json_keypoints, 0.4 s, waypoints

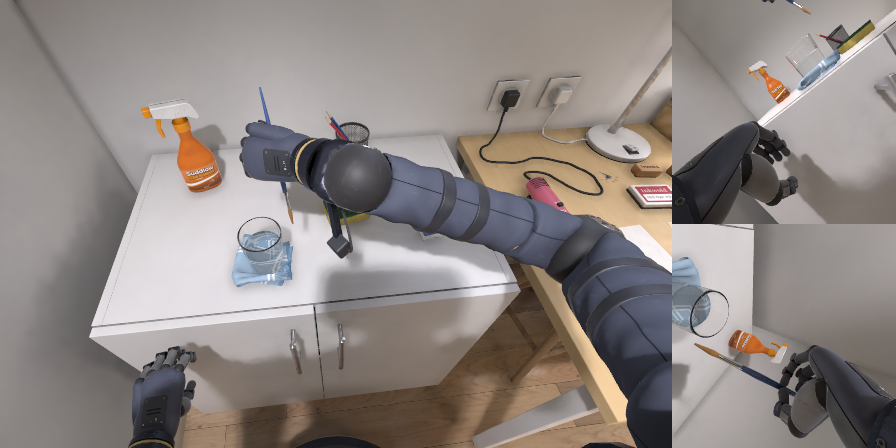R 567 39 1005, 92 -2 -39, 2 100 1, 0, tips 18 37 106, 21 54 108, 7 45 63, -10 43 56, -22 42 51. L 335 236 695, 56 3 -83, -83 -4 -56, 31, tips 15 -24 124, 21 -70 125, 4 -70 125, -13 -70 121, -28 -72 109. Camera 126 -8 1344, 63 -7 -77, -11 -99 0
{"right": {"points": [456.4, 41.3, 1051.2, 566.9, 29.4, 1004.9, 567.3, 49.4, 1005.0], "thumb": [17.8, 37.2, 106.1], "index": [21.0, 53.7, 108.1], "middle": [6.6, 44.5, 62.8], "ring": [-10.3, 43.0, 55.7], "little": [-21.9, 41.6, 50.6]}, "left": {"points": [268.6, 232.2, 795.0, 314.5, 235.0, 681.3, 356.4, 237.1, 709.5], "thumb": [14.8, -24.3, 124.0], "index": [21.0, -69.6, 125.3], "middle": [3.6, -70.1, 125.3], "ring": [-12.6, -70.3, 121.5], "little": [-27.8, -72.3, 109.5]}}

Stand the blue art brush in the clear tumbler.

{"right": {"points": [449.5, 87.8, 1042.5, 563.4, 76.2, 1005.2, 563.7, 96.2, 1005.3], "thumb": [18.6, 43.2, 103.5], "index": [20.1, 47.7, 104.5], "middle": [6.6, 44.6, 62.7], "ring": [-10.6, 42.5, 56.0], "little": [-21.5, 41.6, 50.7]}, "left": {"points": [268.2, 233.4, 795.1, 314.8, 234.9, 681.7, 356.6, 236.9, 710.2], "thumb": [14.9, -24.0, 124.0], "middle": [3.7, -70.2, 125.2], "ring": [-12.5, -69.4, 121.4], "little": [-27.9, -72.5, 109.5]}}
